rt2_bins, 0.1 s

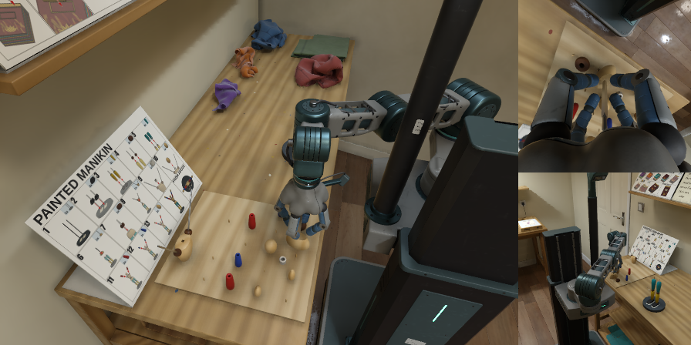R -138 353 85, 0 0 -100, -98 20 0, 34, tips 0 -27 157, 26 0 158, 0 26 158, -27 0 158. Base. Camera -670 307 758, 70 20 -68, 28 -96 0

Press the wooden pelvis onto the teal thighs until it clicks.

0 128 128 124 128 128 128 201 128 128 128 128 128 128 128 128 128 128 128 128 128 128 128
